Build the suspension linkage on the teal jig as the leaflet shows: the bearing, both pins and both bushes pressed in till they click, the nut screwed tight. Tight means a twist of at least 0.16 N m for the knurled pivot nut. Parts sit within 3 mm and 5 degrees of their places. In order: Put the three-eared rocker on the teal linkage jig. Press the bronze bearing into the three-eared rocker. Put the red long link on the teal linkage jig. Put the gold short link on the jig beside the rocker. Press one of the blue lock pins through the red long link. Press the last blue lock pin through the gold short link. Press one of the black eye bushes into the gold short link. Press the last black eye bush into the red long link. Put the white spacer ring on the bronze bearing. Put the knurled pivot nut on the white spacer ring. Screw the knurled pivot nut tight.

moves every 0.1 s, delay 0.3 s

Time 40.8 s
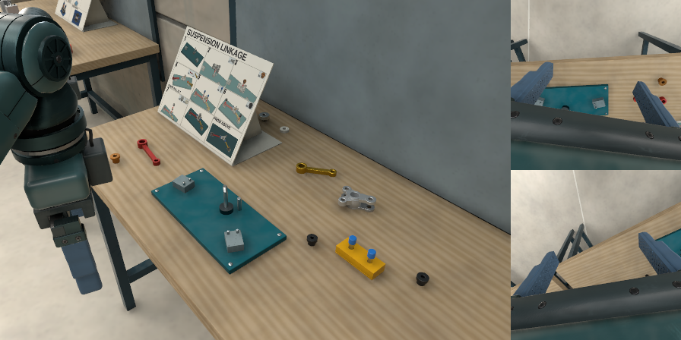C535 R458585328501600498461502592110e436564269 L405610431499600499461501592110e341578406

hold
R500498500 L500498500
R500493500e500493500 L500493500e500493500
R500486500e501484499 L500486500e500485500
R500479500e500480500 L500480500e500480500
R500475500e497479504 L500475500e501478499
R500476500e496479503 L500475500e501478499
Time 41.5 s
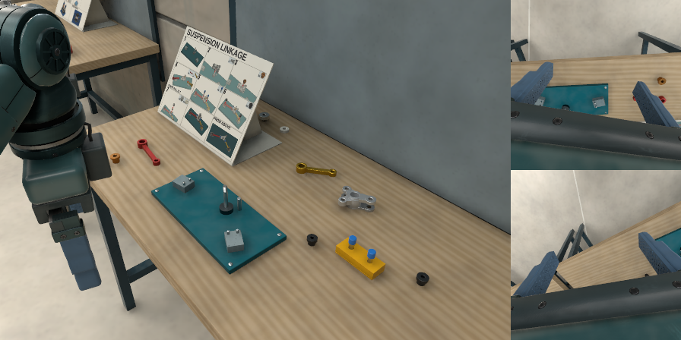C535 R458581328501600498461502592110e436561270 L405606431499600499461501592110e341574406

R500479500e499479501 L500479500e500479499
R500479500e498479501 L500480500e500479500
R500480500e499479500 L500480500e500480500
R500481500e501480499 L500480500e500480500
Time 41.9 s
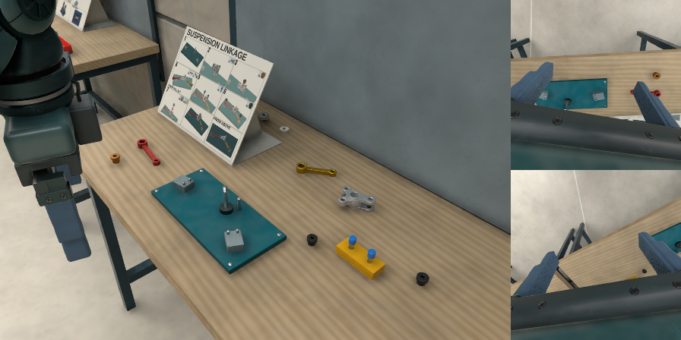C535 R458571328501600498461502592110e435552271 L405596431499600499461501592110e341564406

R500480500e501480500 L500480500e500480500
R500480500e501480500 L500480500e500480500
R500480500e501480500 L500481500e500480500
R500481500e502481499 L500481500e500481501
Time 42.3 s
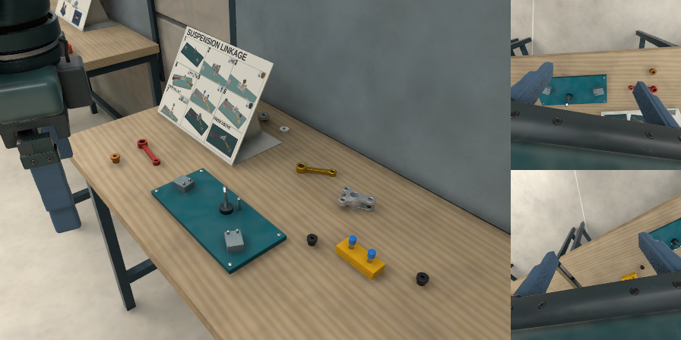C535 R458563328501600498461502592110e435545271 L405587431499600499461501592110e341558406

R500484500e504481497 L500483500e499482501
R500490500e504484496 L500490500e498486502
hold
hold
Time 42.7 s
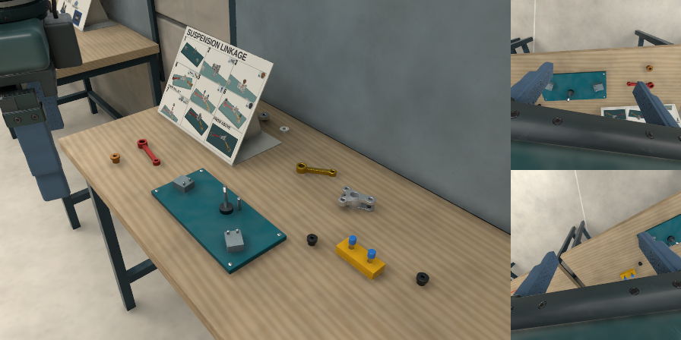C535 R458554328501600498461502592110e435536271 L405579431499600499461501592110e341549406

hold
R500499500
hold
L500499500 B501500501
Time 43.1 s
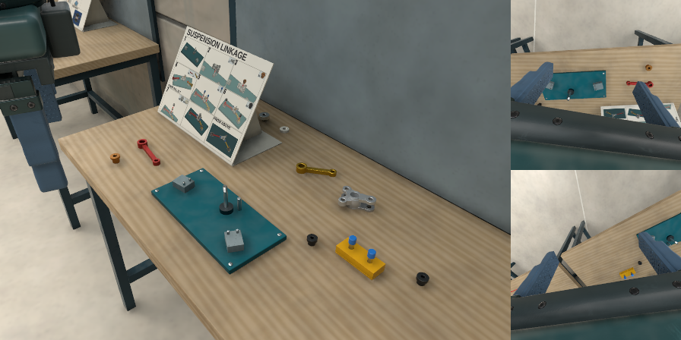C535 R458553328501600498461502592110e436532269 L405577431499600499461501592110e341545406

B505503504
B512507509
B521511515
B529515522
B535519527
